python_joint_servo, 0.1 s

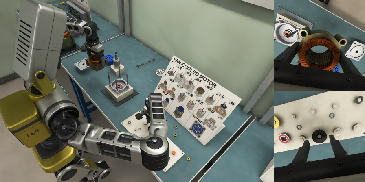R joints 108 60 -119 111 -87 74 -131, 409 -276 55, 0 0 -100, 0 100 0, 53. L joints 123 51 -107 114 113 -91 71, 384 207 209, -1 0 -100, -21 98 0, 100. Torso joints 429. Base. Camera 23 -614 863, 43 53 -73, 77 -64 0
right.servo_j([1.878, 1.047, -2.081, 1.943, -1.516, 1.292, -2.291])
right.gripper.move(0.053)
left.servo_j([2.154, 0.898, -1.876, 1.983, 1.965, -1.585, 1.245])
left.gripper.move(0.100)
torso.move(0.429)
base.move(0.000, 0.000, 0.000)

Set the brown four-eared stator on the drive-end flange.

right.servo_j([1.877, 1.051, -2.082, 1.946, -1.519, 1.289, -2.291])
left.servo_j([2.171, 0.751, -1.818, 1.860, 2.035, -1.615, 1.218])
left.gripper.move(0.090)
torso.move(0.430)
